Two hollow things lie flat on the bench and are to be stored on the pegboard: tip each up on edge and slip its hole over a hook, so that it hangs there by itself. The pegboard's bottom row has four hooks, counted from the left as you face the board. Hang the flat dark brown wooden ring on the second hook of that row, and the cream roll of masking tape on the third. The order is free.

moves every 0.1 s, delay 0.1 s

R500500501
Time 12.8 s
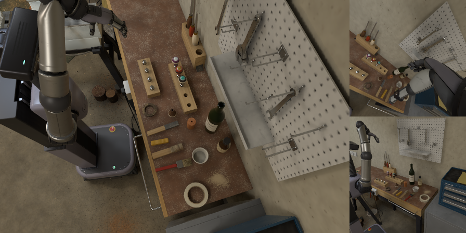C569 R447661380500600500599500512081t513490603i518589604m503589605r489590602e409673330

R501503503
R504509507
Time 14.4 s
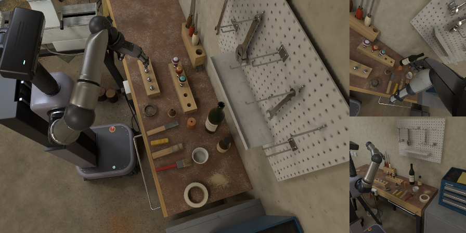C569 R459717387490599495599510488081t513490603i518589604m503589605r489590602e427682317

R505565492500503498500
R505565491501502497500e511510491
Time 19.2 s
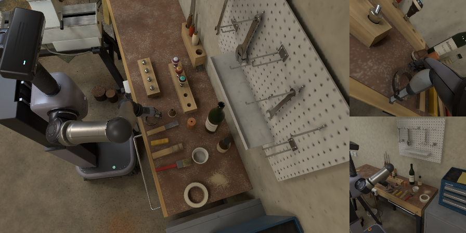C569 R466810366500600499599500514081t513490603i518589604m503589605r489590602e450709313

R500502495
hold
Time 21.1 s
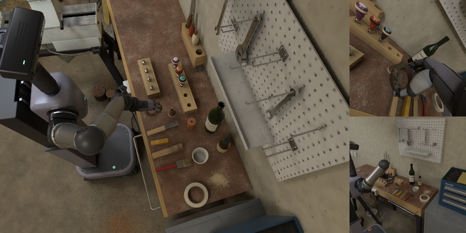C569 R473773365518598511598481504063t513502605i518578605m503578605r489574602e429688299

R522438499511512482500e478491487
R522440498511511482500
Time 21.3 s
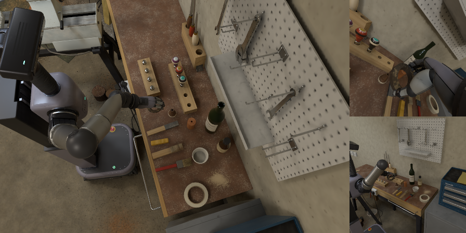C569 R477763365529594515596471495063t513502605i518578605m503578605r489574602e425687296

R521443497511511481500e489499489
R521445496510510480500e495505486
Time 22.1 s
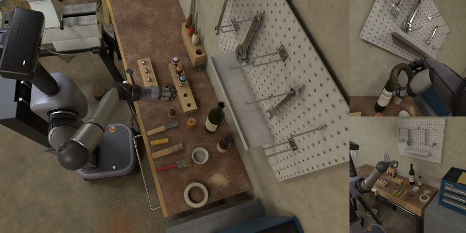C569 R494725361571566525570438465063t513502605i518578605m503578605r489574602e422690289

R526449492511504478500
R527449490511503478500
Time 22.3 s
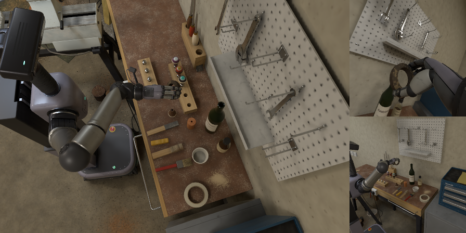C569 R499716359579555527561432459063t513502605i518578605m503578605r489574602e423690288

R529449489512503478500
R531448487512503479500
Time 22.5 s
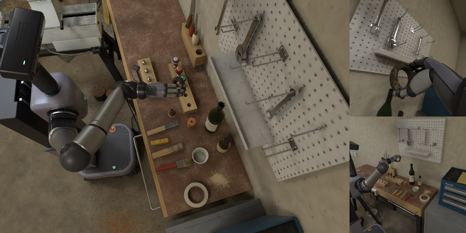C569 R504707357586542529551428453063t513502605i518578605m503578605r489574602e423691288

R532446486512502479500
R533444486511502480500
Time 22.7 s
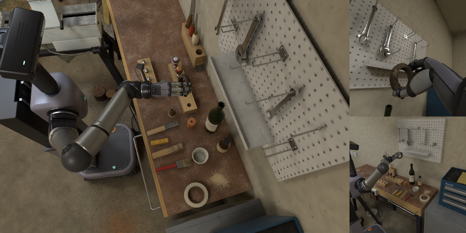C569 R509698355591530530541426447063t513502605i518578605m503578605r489574602e425691289

R531445487510502482500
R526451490509503485500
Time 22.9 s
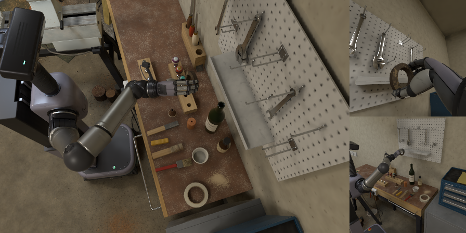C569 R515688352594517530532425442063t512502605i518578605m503578605r489574602e426692290

R521460492507502489500
R515470495505502492500
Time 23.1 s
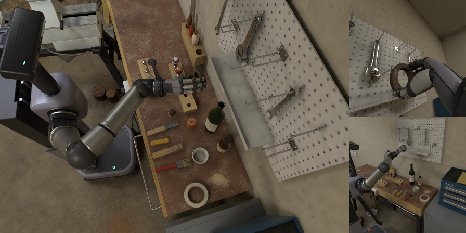C569 R520680350595508529525426438063t512502605i518578605m503578605r489574602e428691292

R510478497503501494500
R505486499
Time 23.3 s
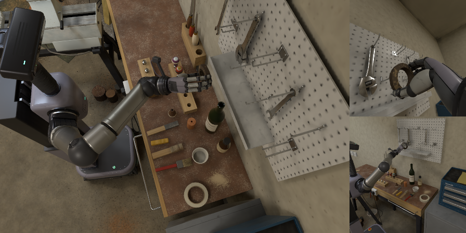C569 R523675349596503529521427435063t512502605i518578605m503578605r489574602e429691294

hold
Rt502520499i499486500m500495500
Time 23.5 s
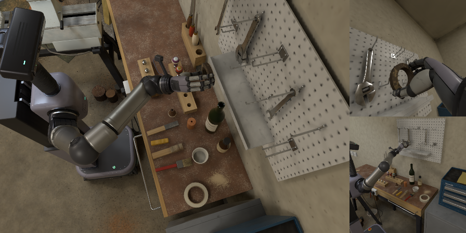C569 R524672349596500528520427435063t512502605i518578605m503578605r489574602e429691294

hold
hold
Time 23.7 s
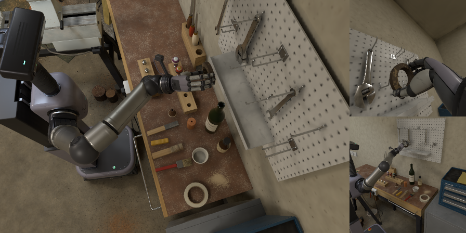C569 R524672349596500528519427435063t513502605i518578605m503578605r489574602e429691294

hold
hold
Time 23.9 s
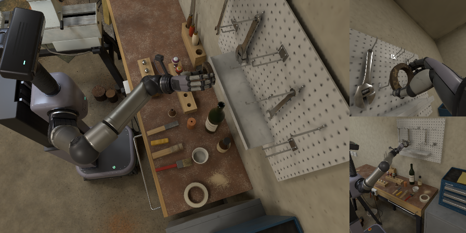C569 R524672349596500528519427435063t513502605i518578605m503578605r489574602e429691294

hold
R499500502
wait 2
R506499505
R515500507501500500500
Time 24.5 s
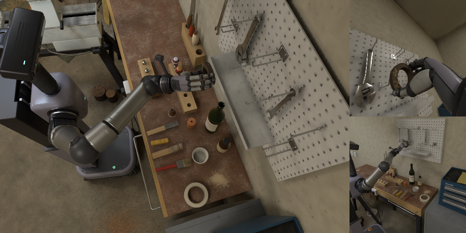C569 R524672349596500528519427435063t513502605i518578605m503578605r489574602e429691295

R525500511
R533501513
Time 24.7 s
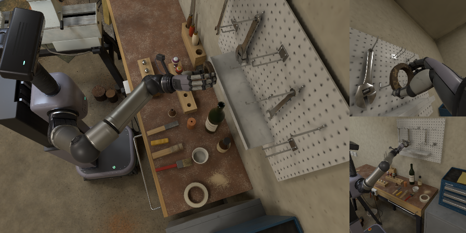C569 R527672350596500528520427434063t513502605i518578605m503578605r489574602e432692298

R537501514
R539501514e524512530
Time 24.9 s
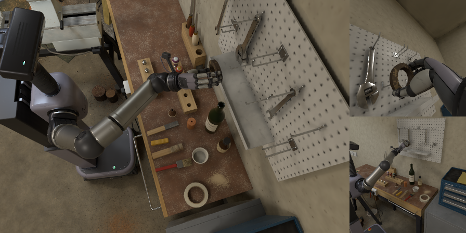C569 R533673352596500528520427434063t513502605i518578605m503578605r489574602e435693302

R536503513e523514529
R532506512e520515527
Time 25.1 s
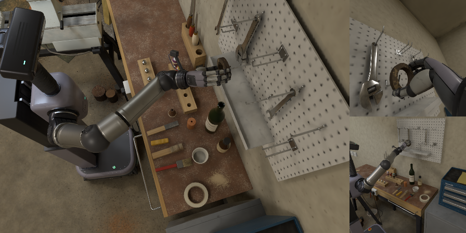C569 R540673354596500528520428434063t513502605i518578605m503578605r489574602e439695307

R522511509e515512518
R511515506e510510509
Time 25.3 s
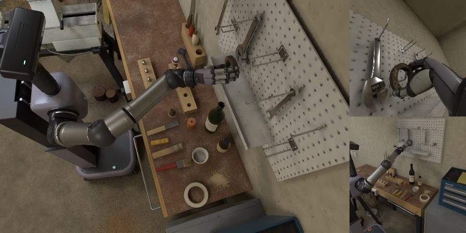C569 R545674356596500528520427434063t513502605i518578605m503578605r489574602e442697311

R503515503
R499512501
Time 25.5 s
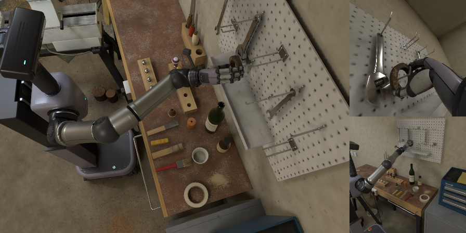C569 R547677357596500528520427434063t513502605i518578605m503578605r489574602e443699312

hold
R498503501
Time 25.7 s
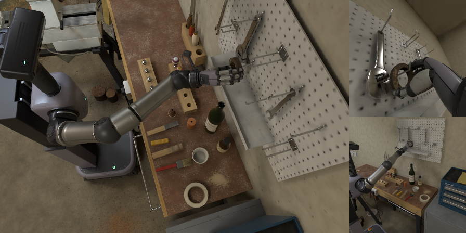C569 R547679357596500528519427434063t513502605i518578605m503578605r489574602e444699312

hold
Rt500520499i499484501
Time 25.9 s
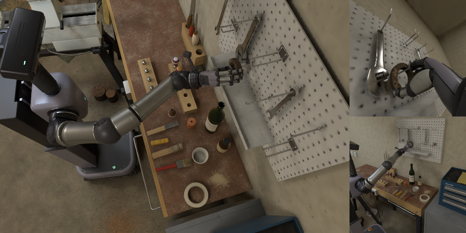C569 R547679357596500528519427434063t514503605i518579605m503578605r489574602e444699311

hold
hold
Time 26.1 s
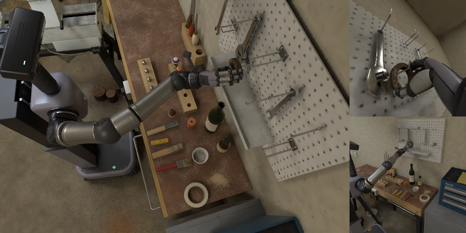C569 R547679357596500528519427434063t514503605i518579605m503578605r489574602e444699311

Rt499510500i500492500m500497500
R498500501t501500500i500500499m500499500
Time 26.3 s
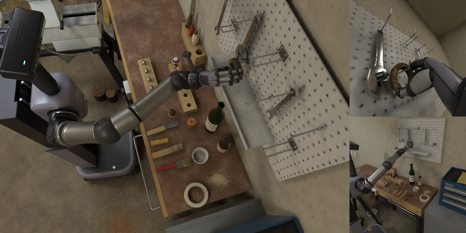C569 R547679357596500528519427434063t514503605i518579605m503579605r489574602e444699311

Rt500498500i500502500m500501500r500502500
R495499500t500497500i500502500m500503500r500503500
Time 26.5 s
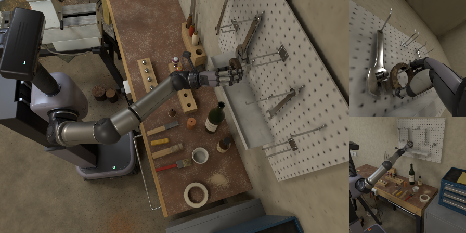C569 R547680357596500528520427434066t515501605i518581605m503579605r489574602e443699311

R487498498t499496500i500503500m500504500r500505500
R477497496t499492500i500506500m500508500r500510500
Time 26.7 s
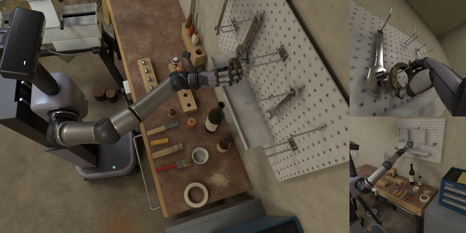C569 R546680356596500528520427434070t514499605i518582605m503581605r489577602e443698310

R463495491t499490499i500507499m500508500r500511500
R454494487
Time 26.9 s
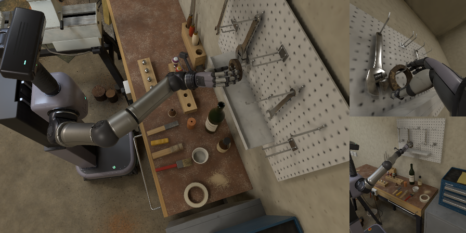C569 R541679355596500528520427434081t513493604i518588605m503587605r489584602e440697306

R453494487r500506500
R460495489
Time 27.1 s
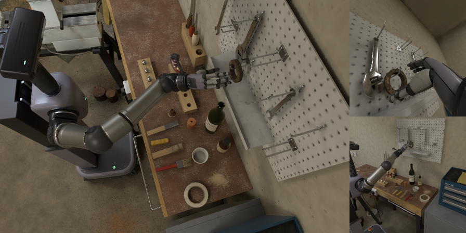C569 R533678353596500528519427434081t513490603i518587605m503589605r489588602e436694300

R475497494
hold
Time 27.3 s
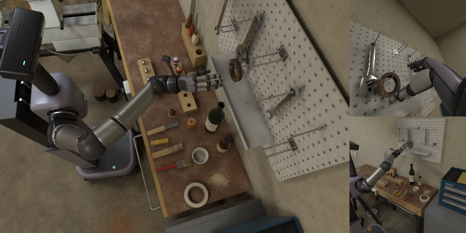C569 R527678351596500528519427434081t513490603i518586605m503589605r489590602e433693297

hold
hold
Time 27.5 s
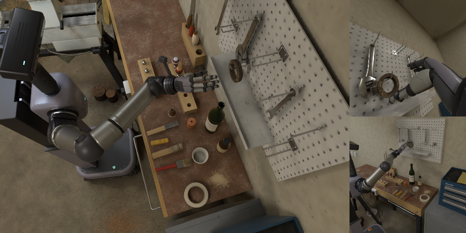C569 R527678351596500528519427434081t513490603i518586605m503589605r489590602e432693296

hold
hold
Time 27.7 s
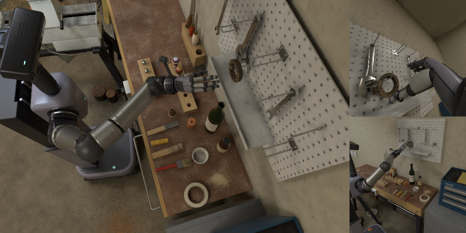C569 R527678351596500528519427434081t513490603i518586605m503589605r489590602e432693296

hold
R500506495499500502500t499513501i500493500m500492500r500492500
R501514486497498504500t499516501i500489500m500488500r500488500
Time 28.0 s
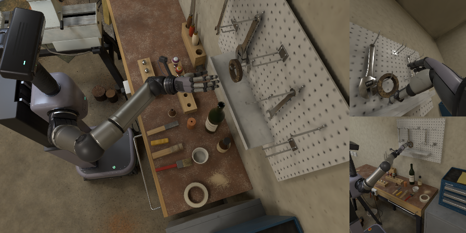C569 R527678351596500528520427434081t513490603i518586605m503589605r489590602e432693296

R502525473494496508500t500515501m500488500
R503533463492494510500t500511500i500490500m500488500r500489500
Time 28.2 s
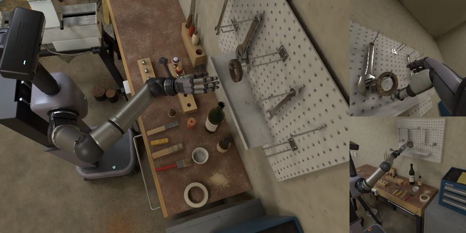C569 R527681348596503529522427436065t512502605i517577606m503581605r489581603e431694292

R503539457489492513500t500506500i500495500m500490500r500489500
R504541454487491514500t500504500i500495500m500495500r500496500e479525454
